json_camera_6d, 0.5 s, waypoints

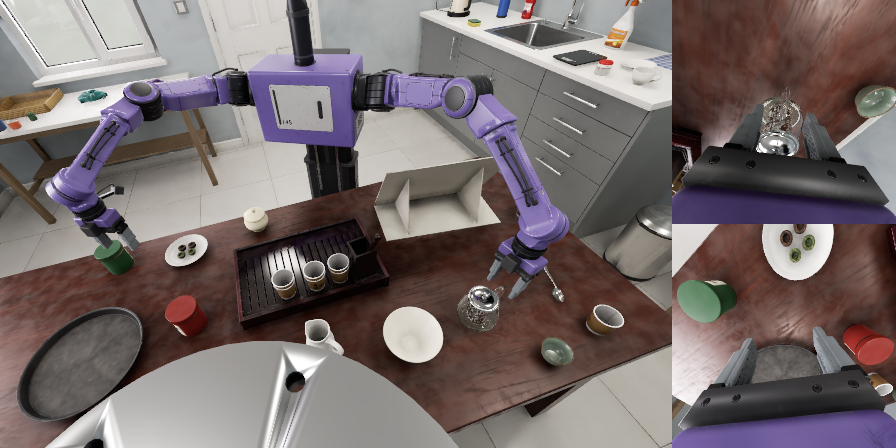R -626 58 905, 8 71 70, 99 4 -15, 78. L 436 157 813, -7 76 64, 50 58 -64, 56. Base. Camera 834, -8 -71 -70
{"right": {"position": [-0.626, 0.058, 0.905], "rotation": [0.132, -0.708, 0.694, 0.988, 0.040, -0.148], "gripper": 0.078}, "left": {"position": [0.436, 0.157, 0.813], "rotation": [0.862, -0.275, 0.425, 0.501, 0.583, -0.639], "gripper": 0.056}, "base": [0.000, 0.000, 0.000]}

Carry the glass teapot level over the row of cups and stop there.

{"right": {"position": [-0.626, 0.058, 0.905], "rotation": [0.133, -0.707, 0.695, 0.988, 0.039, -0.149], "gripper": 0.078}, "left": {"position": [0.443, 0.214, 0.864], "rotation": [0.859, -0.279, 0.430, 0.508, 0.579, -0.638], "gripper": 0.056}, "base": [0.000, 0.000, 0.000]}
